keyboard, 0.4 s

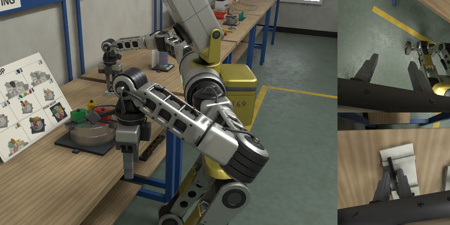R -275 701 1785, 0 100 0, 99 0 -17, 16. L -78 504 768, 0 100 0, 10 0 100, 62. Base. Camera 725, 1 43 90, 100 -2 0

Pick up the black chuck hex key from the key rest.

R> f1 x16
